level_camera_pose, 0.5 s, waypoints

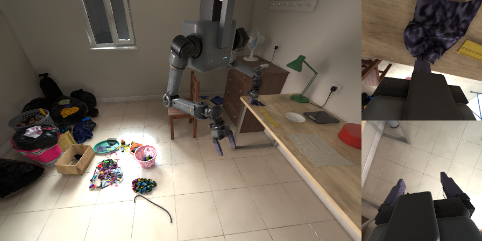R 247 624 577, 34 82 -46, -80 0 -59, 94. L 704 794 1355, 0 100 0, 19 0 -98, 2. Base. Camera 1607, 0 60 80, 100 0 0
R562656394534582454420500441094 L676699589500600500519500402002 B500500500

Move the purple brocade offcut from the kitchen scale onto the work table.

L676699590500600500519500402033
